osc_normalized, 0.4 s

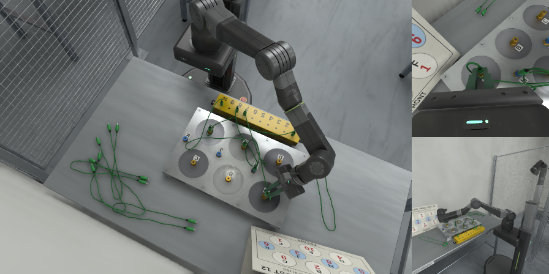R 604 523 97, 49 -42 -76, -64 -77 2, 12. Base. Camera 909 418 1195, -34 -17 -93, -44 90 0

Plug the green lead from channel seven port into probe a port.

[-0.001, 0.000, -0.058, -0.001, -0.012, 0.000, 0.99, 0.000, 0.000, 0.000]
